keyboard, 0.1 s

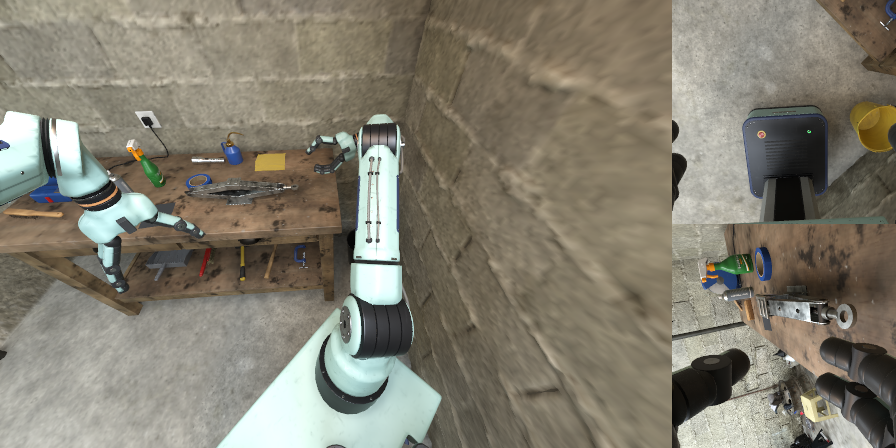R -87 530 817, -92 39 -7, 40 90 -16, 52, tips 0 -38 177, 15 37 179, -15 37 178. L -416 455 300, 0 100 0, 65 0 76, 152, tips 0 92 177, 15 -91 178, -15 -91 178. Camera 725, 0 75 66, 100 0 0

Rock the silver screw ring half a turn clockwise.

R> r3 z4
